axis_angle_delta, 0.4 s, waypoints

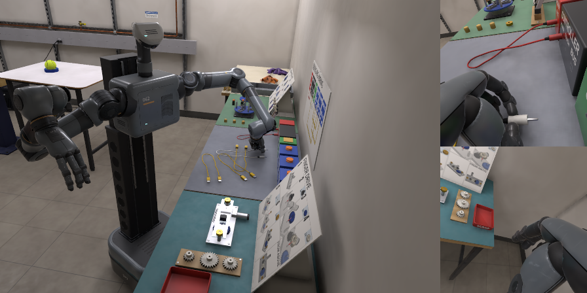R 371 -525 315, 0 0 -100, 100 0 0, 96, tips 17 -13 122, 29 106 123, 6 107 125, -18 107 121. L 420 463 13, 28 26 -93, 82 -56 9, 0, tips 17 -34 106, 25 -56 107, 6 -44 72, -13 -40 64. Base. Camera 1128 -827 789, -54 70 -46, 78 63 4

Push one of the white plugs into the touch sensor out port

right position: -0.1 0.0 0.0
left position: 0.2 0.3 3.2; rotation: 0.00 -0.03 -1.00 5.1; thumb: 0.2 -0.5 -0.2; index: 0.0 0.6 -0.2; middle: 0.0 0.0 -0.5; ring: 0.0 0.0 -0.5
base: 0.0 0.0 0.0
